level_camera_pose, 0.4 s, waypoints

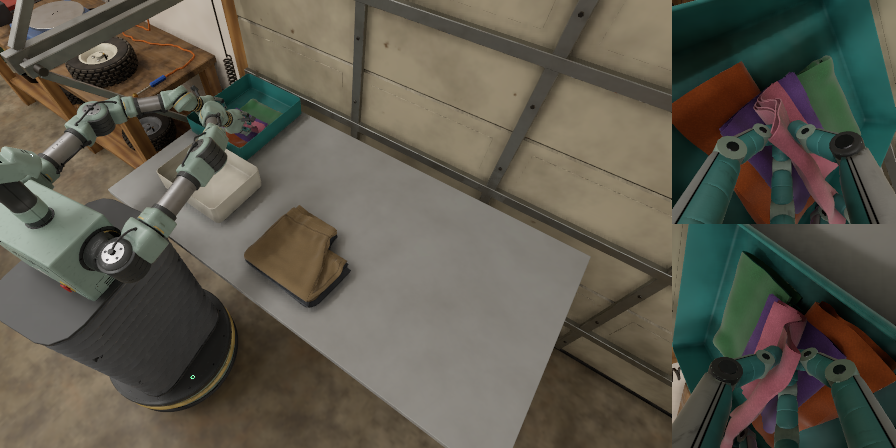R -369 1060 1204, 29 74 61, -46 67 -59, 1, tips 0 -10 148, 6 6 147, -3 6 147. L -476 1053 1276, 39 73 56, 42 -68 60, 1, tips 0 13 148, 5 -5 148, -3 -4 147. Base. Camera 1959, 0 83 56, 100 0 0
R408765551529574561454567441001t500500500i500500500m500500500 L381763569539573556542432560001t500500500i500500500m500500500 B500500500

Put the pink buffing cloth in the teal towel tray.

R407766551529575560454566440000t500513493i490492493m511489492 L381764569538574555543433561000t500486493i487510491m511509492
